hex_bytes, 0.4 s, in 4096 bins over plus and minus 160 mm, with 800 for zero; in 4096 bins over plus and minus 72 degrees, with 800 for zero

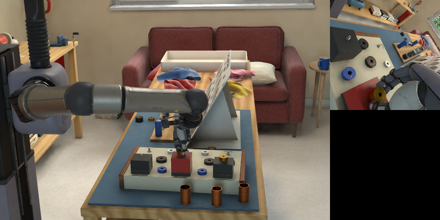R 33 593 1410, 0 100 0, -24 0 97, 20, tips 12 23 104, 20 56 105, 5 56 105, -9 34 55. Base. Camera 718, -1 31 95, 100 3 0

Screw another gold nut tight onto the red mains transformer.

80380D7FE80D7F7CD5F858218D078E7E977A7C680377E7CB8007FF7CE800800800
